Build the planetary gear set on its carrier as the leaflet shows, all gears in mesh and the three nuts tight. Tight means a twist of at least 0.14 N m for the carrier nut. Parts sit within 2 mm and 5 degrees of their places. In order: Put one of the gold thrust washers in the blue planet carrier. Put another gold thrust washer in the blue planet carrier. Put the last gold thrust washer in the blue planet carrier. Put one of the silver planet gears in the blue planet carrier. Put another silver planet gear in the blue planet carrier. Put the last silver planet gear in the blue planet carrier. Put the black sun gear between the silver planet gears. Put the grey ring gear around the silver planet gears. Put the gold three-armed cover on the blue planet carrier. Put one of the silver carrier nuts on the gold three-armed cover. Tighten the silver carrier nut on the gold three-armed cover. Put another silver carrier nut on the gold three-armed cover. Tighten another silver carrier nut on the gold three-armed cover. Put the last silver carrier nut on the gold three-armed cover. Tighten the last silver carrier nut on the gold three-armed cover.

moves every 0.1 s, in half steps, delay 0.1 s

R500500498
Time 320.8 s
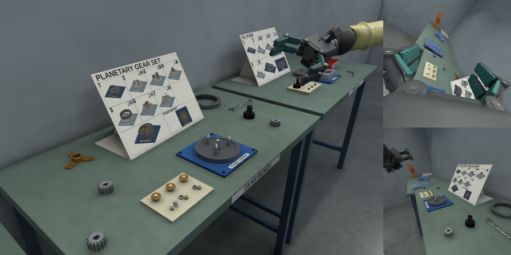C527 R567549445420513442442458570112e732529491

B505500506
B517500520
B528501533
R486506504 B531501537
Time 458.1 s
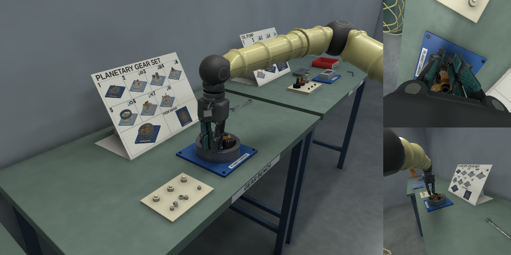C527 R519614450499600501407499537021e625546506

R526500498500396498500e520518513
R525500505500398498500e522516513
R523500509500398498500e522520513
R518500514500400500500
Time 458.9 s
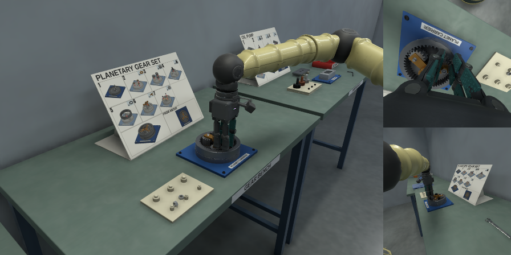C527 R527614454500600500452500412021e632552510

R499500506500472500500
hold
hold
R500500498500506500479
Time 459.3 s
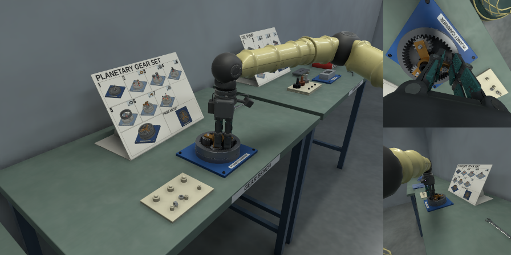C527 R526614456500600500482500402021e633554511

R499500496500518500500
R497500490500550500500
R494498487502582500500
R490498485502596500500e485488492
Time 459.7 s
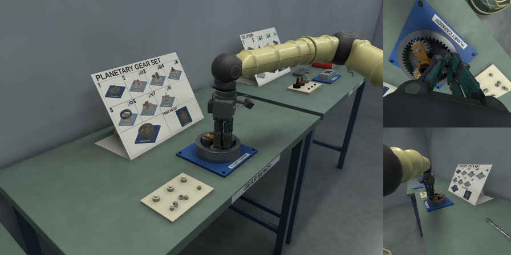C527 R526614455500600500456500410012e632552510

R488498487500598500500
R485498490500598502500
R483498492500602502500
R481498495500604502500
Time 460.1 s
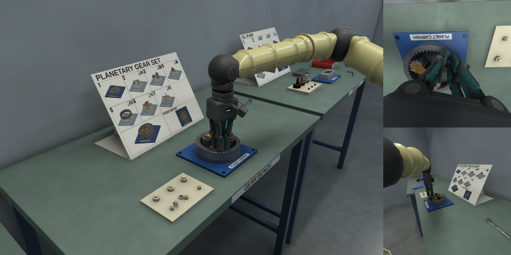C527 R524614452500600500410500456012e629549509

R482498498500602502500e487488492
R482498502500602502500
R483498506502602502500
R485498508502602500500
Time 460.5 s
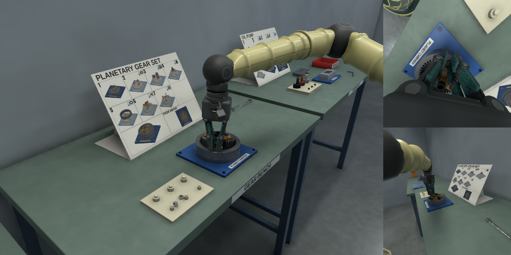C527 R519614452500600500409500542012e626545506

R487498512502604500500e495482493
R490498514502606500500e497484494
R492498515502608500500
R496498517502608500500
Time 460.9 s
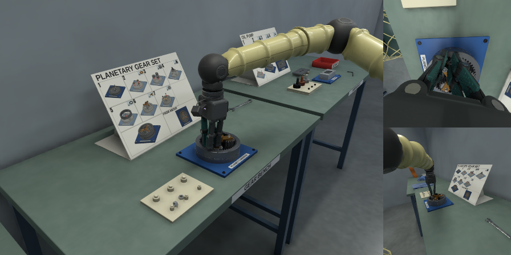C527 R517614455500600499458501591012e625542505

R500498512502582500500
R501498506502544500514
R497498496502488500509
R492498485502432500500e486518500
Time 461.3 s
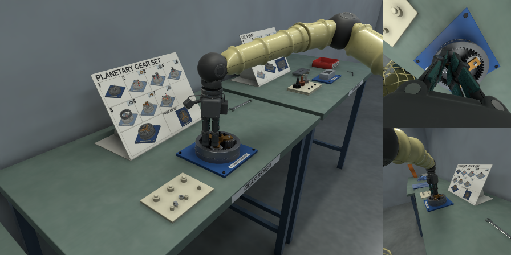C527 R516614458500600499515501599017e625538504

R491500477502402500500
R499502476500394500500
R507500475500392500500
R515500478500392500500
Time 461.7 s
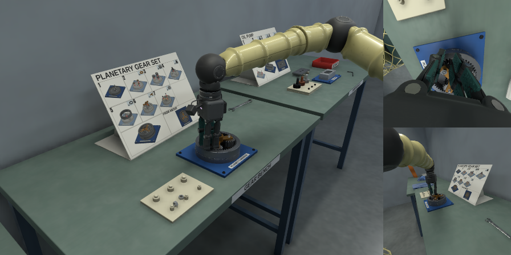C527 R515614453500600500445500584021e623543504

R520500481500394500500e507522509
R525500489500394500500e514524512
R525500493500394498500e514524512
R526500498500394498500
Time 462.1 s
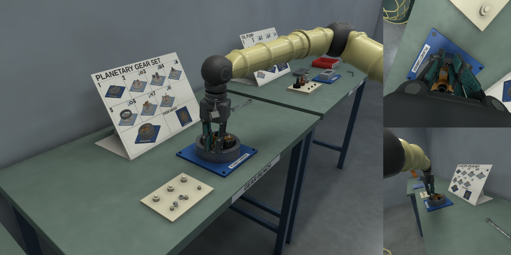C527 R520614450499600500402499518021e626547507

R525500503500396500500
R523500509500400500500
R518500516500402498500
R513500520500402498500e518522512
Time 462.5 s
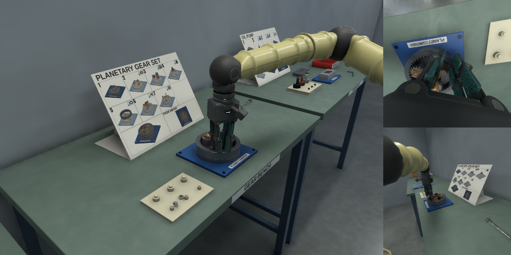C527 R525614450499600501413500451021e629550509

R505500522500402500500e514524510
R499500520500404500500e509518507
R498500514500432500500
R499500504500472500500
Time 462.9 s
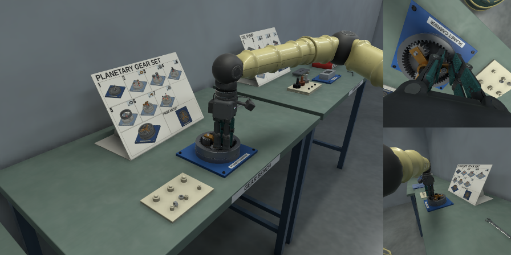C527 R526614455499600500475500403021e633554511

R500498500500494500500
hold
R500500500500500500479
hold
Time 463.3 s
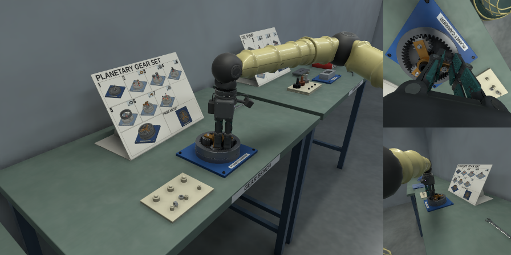C527 R526614456499600500482500402021e633555511

hold
hold
R500500498500502500500
R499500494500530500500
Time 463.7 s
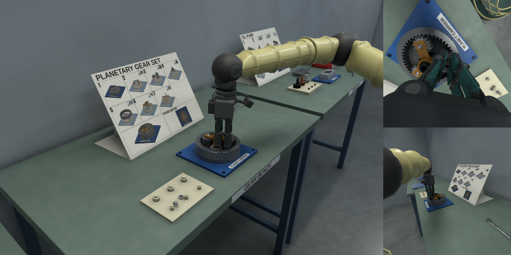C527 R526614456499600500481500402012e633554511

R496500488500568500500
R492500485500590500500e485488492
R490500485500598498500e485486492
R486500486500600500500e483484490
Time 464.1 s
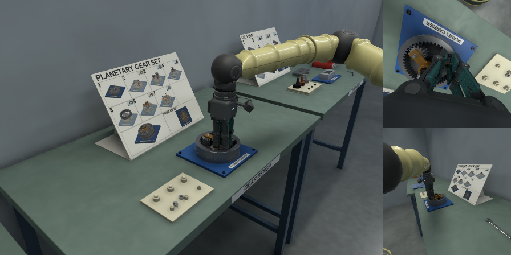C527 R525614454499600500434500425012e631551510

R485500490500600500500e483486490
R483500492500600500500e485484490
R481500496500602500500e485484490
R482500498500602500500e489482491
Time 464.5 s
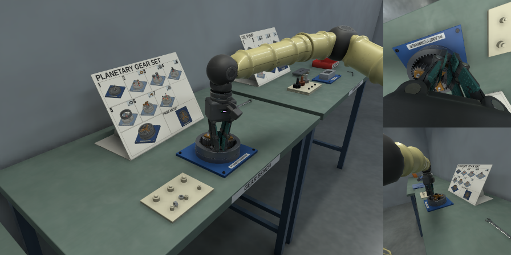C527 R522614452500600500400500492012e627548507

R482500502500604502500e491482491
R483500506500604502500e493484493
R485500510500604502500e495482493
R487500512502604502500e495482493
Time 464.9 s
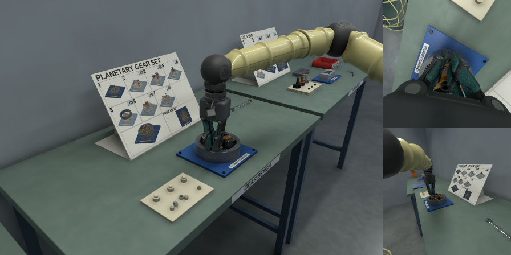C527 R519614453500600500418500558012e625545506

R490500514502604502500
R494498515502604502500
R496498517502604500500
R500498518502604500500
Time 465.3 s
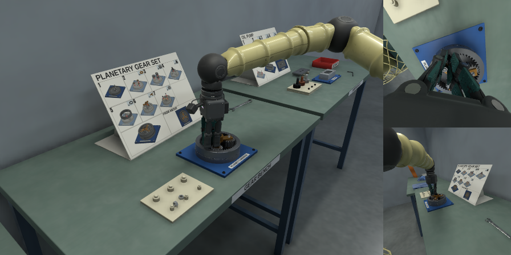C527 R516614457500600500494500600012e625539504

R504498518502604500500e510484499
R504498512502574500500e508488499
R501498504502532500500
hold
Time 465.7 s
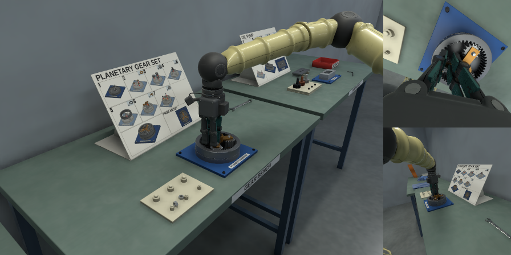C527 R517614459500600500553500585012e627537504

hold
R498498500500502500514
R498498500500502500509
hold
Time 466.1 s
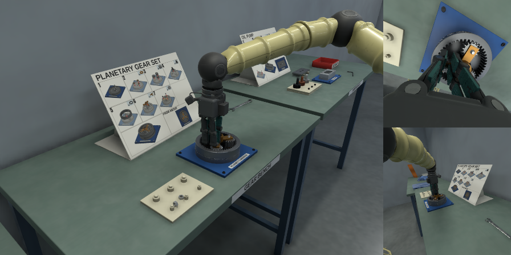C527 R517614459500600500554500584021e626537504

hold
R498500498500488502500
R487500494500454500500
R480500489500422500500
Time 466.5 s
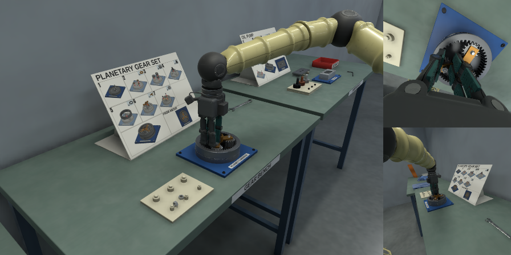C527 R516614459500600500547500588021e625537504

R485500482500410500500
R499500480500408500500e490522503
R514500482500408500500e503524510
R520500487500420500500
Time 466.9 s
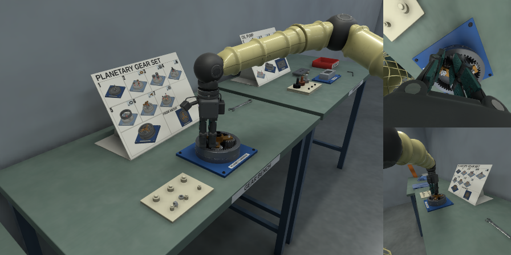C527 R515614456500600500481500598021e624542504

R513500494500456500500
R504500497
hold
hold
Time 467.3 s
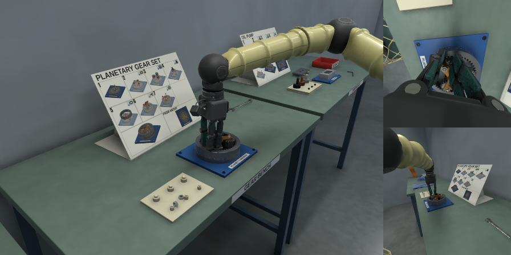C527 R517614454500600500454500589021e625542505

R500498500500500500479
R500498498
hold
hold
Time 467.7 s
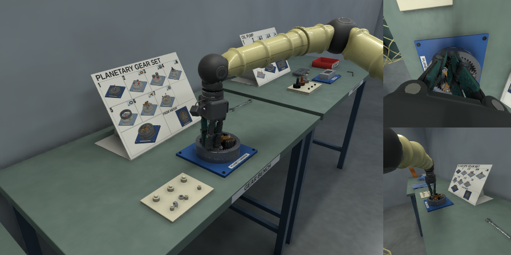C527 R517614454500600500454500589012e625542505

R500498500500508500500
R499498504500528500500
R497498506500540500500
R499498504500530500500
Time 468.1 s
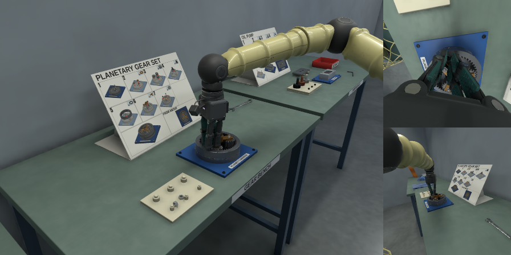C527 R517614455500600500461500592012e625542505

hold
hold
hold
hold
hold
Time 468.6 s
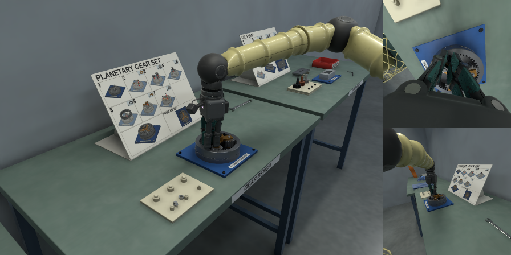C527 R516614455500600500473500596012e625541505

hold
hold
R500498498502502500514
R500498498502502500506
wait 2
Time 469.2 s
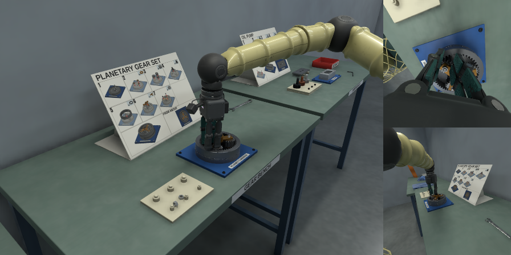C527 R516614455500600500473500596018e625541505

hold
hold
R500482500
R500468498
R496464486500504500500
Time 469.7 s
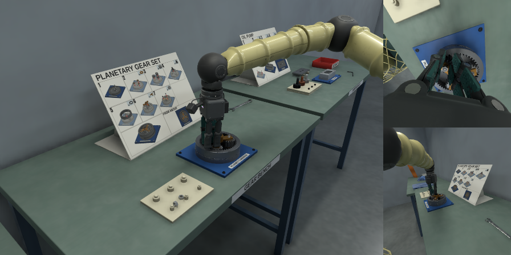C527 R516613455500600501474499596018e625540504

R490468471500506500514
R481476450500510500500
R476484431500516500500e456486474
R470490415500518500500e445488467
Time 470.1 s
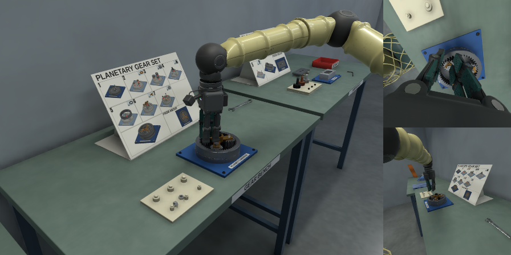C527 R514606449500600500478500598032e621536501

R467496410500518500500
R467504408500520500500
R469512407500520500500
R469522409498520500500
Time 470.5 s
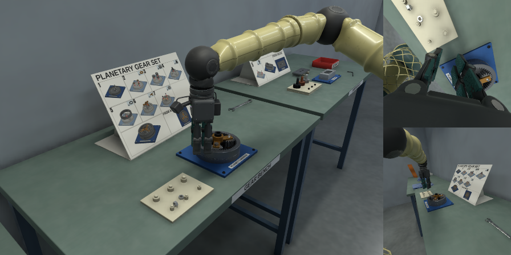C527 R507605430500600501493499600032e608533493

R472528413498518500500
R476538425500516500500
R480546440500514500500e454520470
R487548463
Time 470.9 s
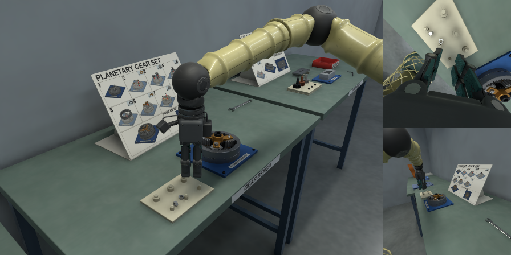C527 R501611412501600501507499600032e594532483

R496542482498504500500
R499522494
hold
hold
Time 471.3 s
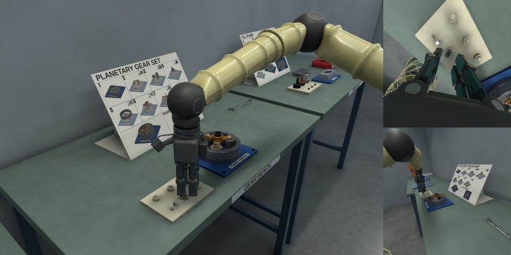C527 R499620407501600500511500599032e589536480

hold
hold
hold
R500510500500496502488
R500520502500494502500
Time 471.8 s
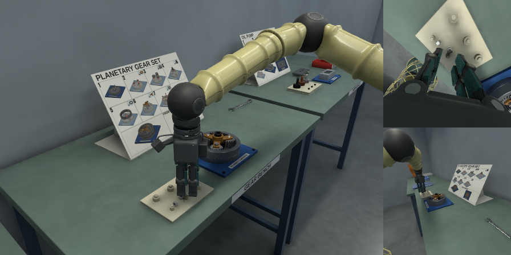C527 R499620406500600500511500599032e589536480

R502528502500496502500
R502528500
R500522500500498500500
R500512500
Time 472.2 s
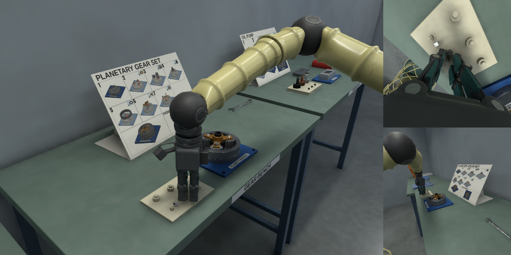C527 R499626407499600500508500600020e589539481

R500506500
hold
hold
R500498500500500500480
hold
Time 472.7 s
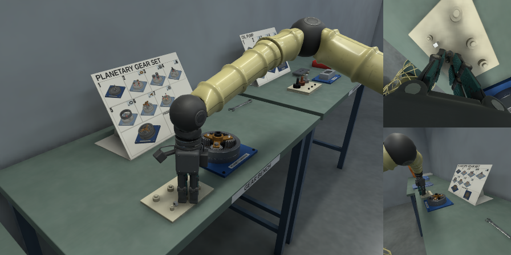C527 R499627407500600500507500600020e589540481

hold
hold
hold
R500500500
